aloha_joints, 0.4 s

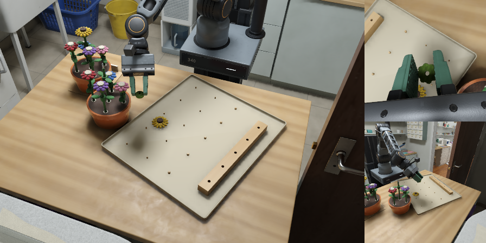R joints 14 26 95 66 32 91, 657 -56 197, 71 32 -63, 41 -91 0, 24. Torso joints 509. Base. Camera 1383 331 898, -66 -23 -71, -34 94 2
[0.248, 0.460, 1.655, 1.147, 0.564, 1.597, 0.26, 0.509, 0.000, 0.000, 0.000]

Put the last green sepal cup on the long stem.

[0.357, 0.339, 1.670, 0.924, 0.482, 1.944, 0.20, 0.509, 0.000, 0.000, 0.000]
